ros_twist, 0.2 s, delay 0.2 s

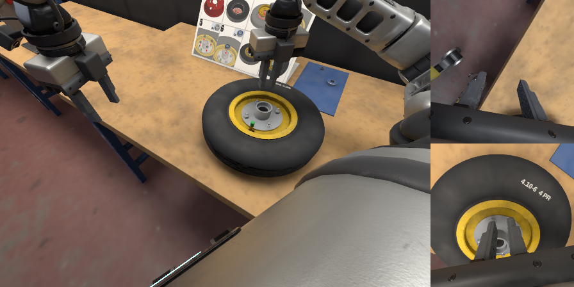R 369 -362 129, -3 1 -100, -36 -93 0, 17. L 466 11 152, 0 0 -100, 65 -76 0, 50. Base. Head -32 54. Camera 102 -38 409, 50 -31 -81, -53 -85 0

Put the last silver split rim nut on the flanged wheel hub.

right_twist: {linear: {x: 0.022, y: -0.237, z: -0.009}, angular: {x: -0.04, y: 0.31, z: 1.62}}
right_gripper: {position: 0.017}
left_twist: {linear: {x: 0.000, y: 0.000, z: 0.000}, angular: {x: 0.00, y: 0.00, z: 0.00}}
left_gripper: {position: 0.050}
cmd_vel: {linear: {x: 0.000, y: 0.000}, angular: {z: 0.00}}
head: {pan: 0.00, tilt: 0.00}
